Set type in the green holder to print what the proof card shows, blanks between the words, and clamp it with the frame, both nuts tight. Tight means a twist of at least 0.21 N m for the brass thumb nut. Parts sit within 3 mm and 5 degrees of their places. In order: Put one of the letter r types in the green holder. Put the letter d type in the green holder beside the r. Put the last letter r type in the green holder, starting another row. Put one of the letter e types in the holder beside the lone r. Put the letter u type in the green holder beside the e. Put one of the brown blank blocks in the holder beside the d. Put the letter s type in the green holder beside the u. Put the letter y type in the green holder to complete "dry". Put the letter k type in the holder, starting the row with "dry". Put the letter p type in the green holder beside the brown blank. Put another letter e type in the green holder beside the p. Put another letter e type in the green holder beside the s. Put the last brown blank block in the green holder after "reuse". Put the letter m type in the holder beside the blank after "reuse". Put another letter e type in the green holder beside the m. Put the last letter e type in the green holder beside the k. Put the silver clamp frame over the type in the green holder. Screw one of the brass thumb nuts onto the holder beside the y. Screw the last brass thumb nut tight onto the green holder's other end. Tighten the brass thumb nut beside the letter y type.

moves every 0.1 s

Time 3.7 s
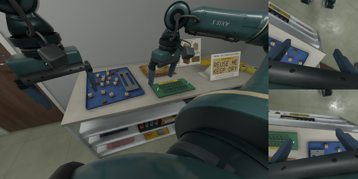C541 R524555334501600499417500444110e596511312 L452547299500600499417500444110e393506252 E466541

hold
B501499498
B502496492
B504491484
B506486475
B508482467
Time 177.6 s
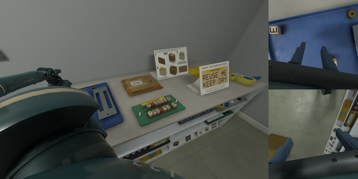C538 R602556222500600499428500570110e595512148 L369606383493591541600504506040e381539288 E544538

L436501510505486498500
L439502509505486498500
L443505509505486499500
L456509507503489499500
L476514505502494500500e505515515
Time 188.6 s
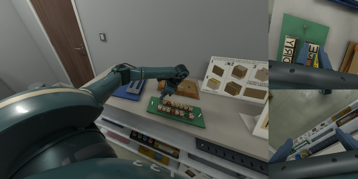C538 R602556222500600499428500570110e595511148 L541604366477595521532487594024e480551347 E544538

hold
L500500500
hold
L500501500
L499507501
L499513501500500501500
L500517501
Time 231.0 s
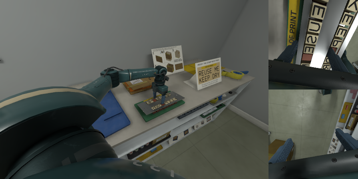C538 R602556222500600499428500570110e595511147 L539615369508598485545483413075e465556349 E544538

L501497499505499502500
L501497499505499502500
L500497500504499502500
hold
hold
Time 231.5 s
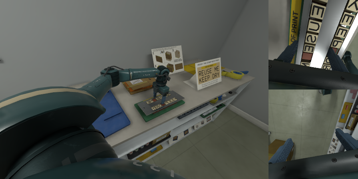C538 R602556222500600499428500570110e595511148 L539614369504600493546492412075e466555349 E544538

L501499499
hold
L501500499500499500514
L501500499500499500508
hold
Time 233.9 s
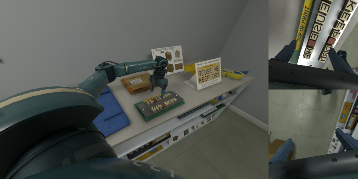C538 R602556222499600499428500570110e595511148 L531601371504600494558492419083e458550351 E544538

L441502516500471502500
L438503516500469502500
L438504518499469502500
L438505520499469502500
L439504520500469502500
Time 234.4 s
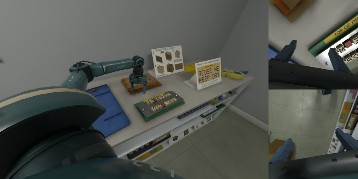C538 R602556222499600499428500570110e595512148 L502602379504600495590494457083e432548346 E544538

L440503519500469503460
L438502518500469502460
L435502518500469502462
L436503518500469502500
L438504519500469502500
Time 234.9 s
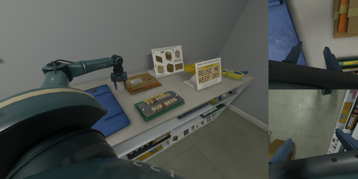C538 R602556222500600499428500570110e595512148 L466604390503600498598498518051e413544338 E544538

L438504520500468502500
L439503519500469501500
L439503518501469501500
L439503517501469501500
L439503517501469502500
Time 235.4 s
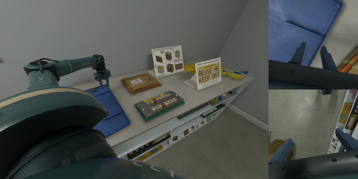C538 R602556222500600499428500570110e595512148 L433606399502600499572499570040e405540332 E544538

L438503518501469502500
L443508517500472501500
L452513514500476501500
L470517509500485501500
L487517505501493501500
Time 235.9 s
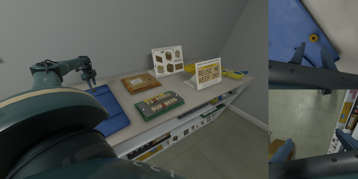C538 R602556222500600499428500570110e595511147 L407611407500600500533500594040e408543334 E544538

L498511502
hold
hold
hold
L499506499
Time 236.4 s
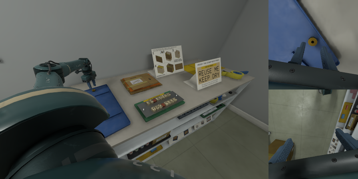C538 R602556222500600499428500570110e595511148 L406614407500600501532499595040e409544334 E544538

L498512498500501500500
L498516498
L499517499500501500500
L500516500
L501514501
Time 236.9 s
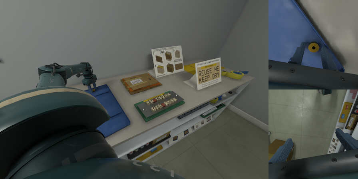C538 R602556222500600499428500570110e595511148 L406622407500600501533500594040e410546335 E544538

L500508500
hold
hold
L500500500500500500473
hold
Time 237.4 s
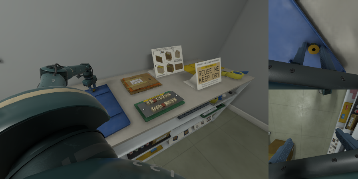C538 R602556222500600499428500570110e595511148 L405624406499600501533500594029e411547336 E544538

hold
hold
hold
hold
L500491501
L501481500
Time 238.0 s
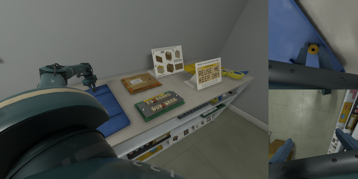C538 R602556222500600499428500570110e595511147 L406621407500600501533500594026e411546335 E544538

L503464498
L510455494
L527463485
L544480476499501500500
L554492470
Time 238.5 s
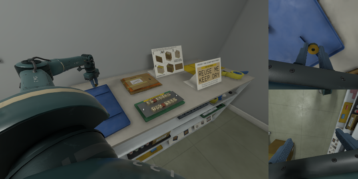C538 R602556222500600499428500570110e595511148 L419605399499600501534500594026e402538329 E544538

L556498468499501499500
L558501467500501499500
L558501468
L558500469499501499500
L558500468
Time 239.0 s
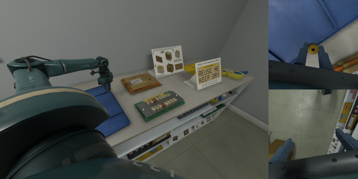C538 R602556222500600499428500570110e595511148 L449605382499600501535499594026e401536327 E544538

L556501468499501500500
L557501468
L558500468
L559499469500501499500
L557500469e528517521
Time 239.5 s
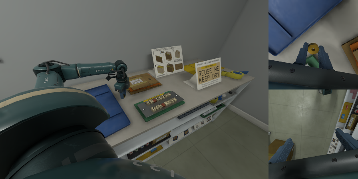C538 R602556222500600499428500570110e595511148 L479605365500600501536499593026e409543335 E544538

L558500467500501500500e535516523
L556500468500501500500
L556501469
L554502471499501499500
L550503474
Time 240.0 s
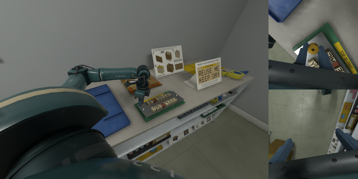C538 R602555222500600499428500570110e595511148 L508605349500600500538500593026e431552346 E544538

L536506481500501500500
L520508489
L508507495
L502505498
hold
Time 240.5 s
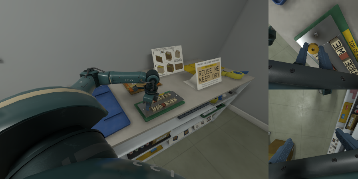C538 R602555222500600499428500570110e595511148 L516608344500600501538500592026e442556348 E544538

hold
hold
L495501502
L490502504
L487502506
L486503507
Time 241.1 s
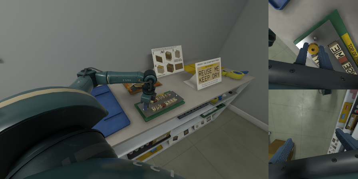C538 R602555222500600499428500570110e595511148 L513609346500600501539500592026e438556347 E544538

L490504505
L494505502
L498504501
hold
L500502500
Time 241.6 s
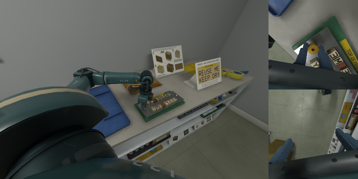C538 R602555222500600499428500570110e595511148 L510611347500600501539500592026e435556346 E544538

L500503500
L500504500
L500503500
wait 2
L500500500
hold
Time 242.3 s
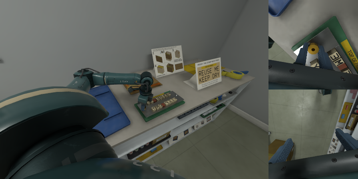C538 R602555222500600499428500570110e595511148 L510612347500600501539500592026e435556346 E544538

hold
L499502500
L499503500
L499503500
L499503500
hold
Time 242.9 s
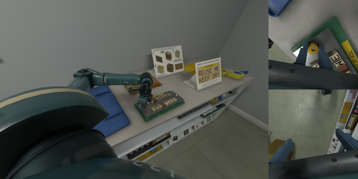C538 R602555222500600499428500570110e595511148 L510614347500600501539499592026e435556346 E544538

L500501500
hold
hold
L499501500499524500500
L499501500499548500500
L500501500500559500500e501495501
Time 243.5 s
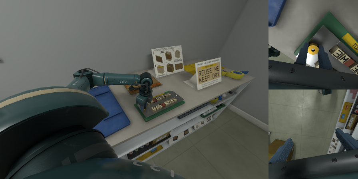C538 R602555222500600499428500570110e595511148 L510614348500600500566500575025e435556346 E544538

L500501500500560500500
L499501500500560500500
L499501499500560500500
L498501499500559500500
L498501499500559500500
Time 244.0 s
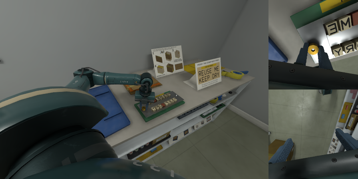C538 R602556222499600499428500570110e595512148 L510614349501600500597499475025e435555346 E544538

L498501499500559501500
L497501499500561501500e500495501
L497501499500559500500
L497501500500559500500
L496501500500559501500
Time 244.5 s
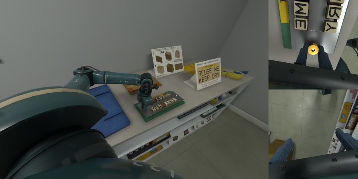C538 R602556222499600499428500570110e595512148 L510614349501600500534500406025e435554347 E544538

L496501500500560501500
L496501501500560501500
L496501501501559501500
L496501501501560501500e499494501
L497500502501559501500
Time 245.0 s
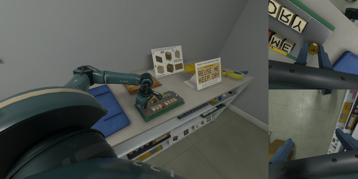C538 R602556222499600499428500570110e595512148 L512614349501600499424500435025e435552347 E544538

L497500502501559501500
L497500502501559501500
L498500503501559500500
L498500503501560500500
L498500503501559500500
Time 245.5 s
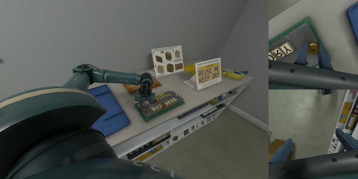C538 R602556222500600499428500570110e595511148 L512614348500600499407500536025e436551347 E544538

L499500502501560500500
L499500502501559500500
L499500502501555500500e500494501
L500500502501535500500
hold
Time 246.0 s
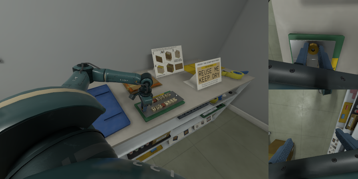C538 R602556222500600499428500570110e595511148 L511614347499600500472500596025e436549348 E544538

hold
hold
L500500502500500499515
L500500502500500499511
hold
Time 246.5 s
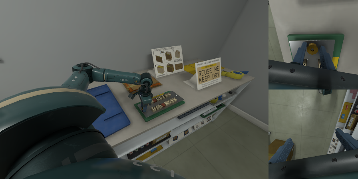C538 R602555222500600499428500570110e595511148 L510614347500600499477501597036e435549347 E544538

hold
hold
hold
L500500500500487500500
L500500499500465500500
L500500499500449501500
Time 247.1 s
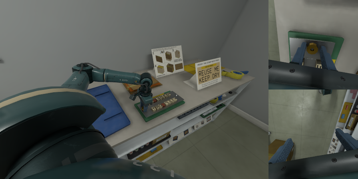C538 R602555222500600499428500570110e595511148 L511614347500600500455500589036e435550347 E544538

L500500500500444500500
L500500500500442500500
L500500500500442500500
L500500500500442500500
L500500500500441500500
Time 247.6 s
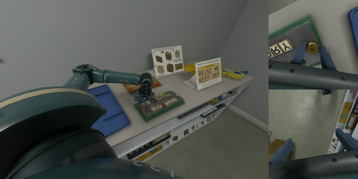C538 R602555222500600499428500570110e595511148 L511614348500600500400500506036e435552347 E544538

L500500500500441500500e500500500
L500500500500443500500
L501499500500443500500
L500500500500442500500
L500500500500442500500
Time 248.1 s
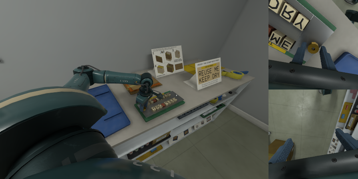C538 R602556222500600499428500570110e595511148 L511614349500600500446500416036e436553347 E544538

L500501500500442500500
L500500500500443500500e500500500
L500500500500442500500
L500500500500442500500
L500500500500441500500
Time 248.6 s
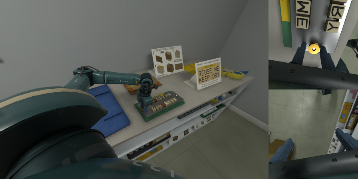C538 R602556222500600499428500570110e595511148 L510614349501600500546500411036e435554347 E544538

L500500500500441500500
L500500500500442500500
L500500499500443500500e500500500
L500500499500442500500
L500500500500442500500
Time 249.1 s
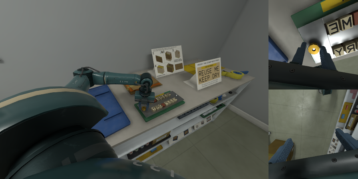C538 R602556222500600499428500570110e595511148 L509614348500600500599500486036e435555346 E544538

L499500500500442500500
L499500500500442501500
L500500500500442501500
L501500500500455500477
L500500500500478500500
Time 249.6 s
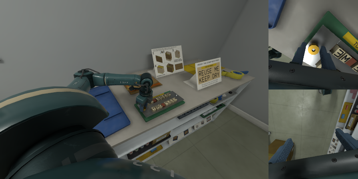C538 R602556222500600499428500570110e595511148 L510614347499600500557500582036e435557346 E544538

L500500500500494500500
hold
hold
hold
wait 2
L500500500500513500500e499495501
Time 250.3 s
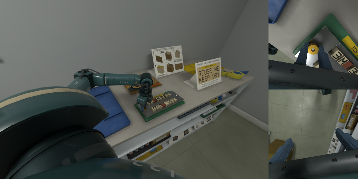C538 R602556222500600499428500570110e595511148 L510614347499600501552500585025e435557346 E544538

L500500500500535500500
L500500500500552500500
L500500500500557500500
L499500500500558500500
L499501499500558500500
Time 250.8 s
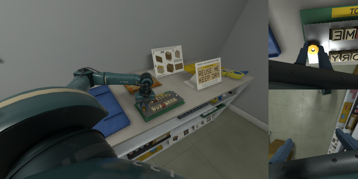C538 R602556222500600499428500570110e595511148 L509614348500600501599500516025e435555346 E544538

L498500499500558500500
L498500499500558500500
L498500499500558501500
L498500499500558501500e499495501
L497500500500558500500
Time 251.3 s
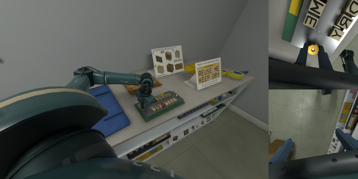C538 R602556222499600499428500570110e595511147 L510614349501600500554500416025e436554347 E544538

L497500500500558501500
L497500500500557501500
L497500500500557501500
L496501501500558501500
L497501501500558501500
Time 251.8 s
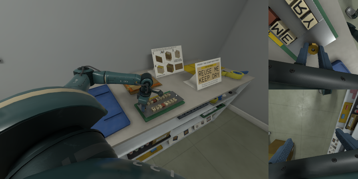C538 R602556222499600499428500570110e595512148 L511614349501600499463500407025e435553347 E544538

L497501501501557501500e499494501
L497501502501558500500
L497501502501559500500
L497501502501557500500
L498501502501558500500
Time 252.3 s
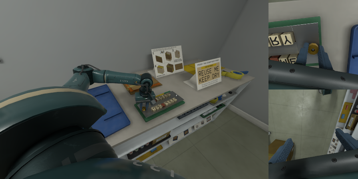C538 R602556222499600499428500570110e595512148 L512614348500600499400500497025e436552347 E544538

L498500502501558500500
L498500502501558500500
L499500502501558500500
L499501502501558500500
L499501502501557500500e500494501
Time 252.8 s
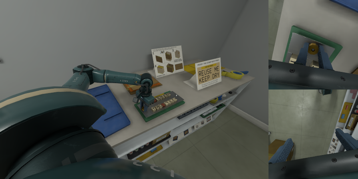C538 R602556222500600499428500570110e595512148 L511614347499600500448500586025e436551347 E544538

L500501502500545500500
L500501501500523500500
hold
hold
L500500501500500500514
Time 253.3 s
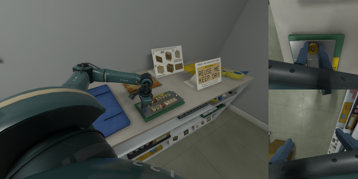C538 R602556222500600499428500570110e595511148 L511614347499600500477500597025e436550348 E544538

L500500501500500499511
hold
hold
hold
hold
L500500500500496501500
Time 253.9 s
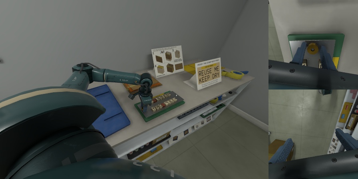C538 R602556222500600499428500570110e595511148 L511614347500600500477500597036e435550347 E544538

L500500500500476501500
L501500500500455500500
L500500500500444500500
L500500500500442500500
L500500500500442500500
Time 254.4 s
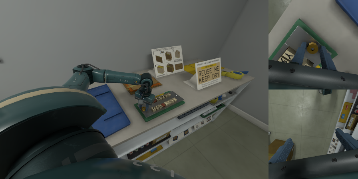C538 R602556222500600499428500570110e595511148 L511614348500600499411500546036e436551347 E544538

L500500499500443500500
L500500500500442500500
L500501500500442500500e500500500
L500501500500442500500
L500500500500442500500
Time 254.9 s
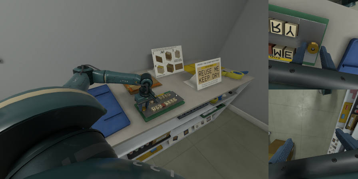C538 R602556222500600499428500570110e595511148 L511614349500600499416500445036e436552347 E544538

L500500500500442500500
L500500500500442500500
L500500500500442500500
L500500500500442500500
L500499500500442500500e501500500
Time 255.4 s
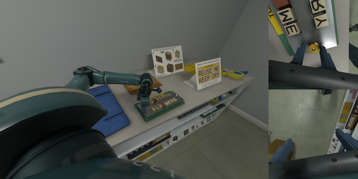C538 R602556222500600499428500570110e595512148 L511614350501600500496500400036e435554347 E544538

L500500500500443501500
L500500500500442500500
L500501500500441500500
L499500500500442500500
L500500501500442500500
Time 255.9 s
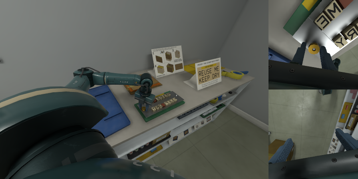C538 R602556222500600499428500570110e595512148 L509614349500600500590500456036e435555346 E544538

L500500500500442500500e500500500
L500501500500442500500
L500500500500442500500
L500500500500442500500
L500500500500443500500
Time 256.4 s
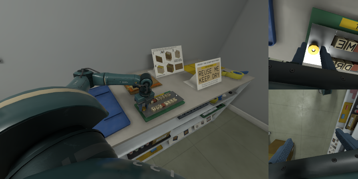C538 R602556222500600499428500570110e595511148 L509614348500600501582499557036e435556346 E544538

L500500500500446501477
L500500500500465501500
L500500500500486500500
hold
hold
hold
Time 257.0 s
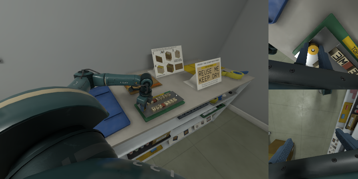C538 R602556222500600499428500570110e595511148 L510614348499600500552500586025e435557346 E544538

L500500500500505500500
L500500500500524500500e500496501
L500500500500545500500
L500500500500555500500
L499500499500558500500
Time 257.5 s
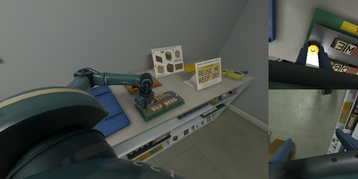C538 R602556222500600499428500570110e595511148 L509615348500600501583500556025e435556346 E544538

L499500499500558500500
L499500499500558500500
L499500499500558500500
L498500499500559500500e500494501
L498500499500558501500
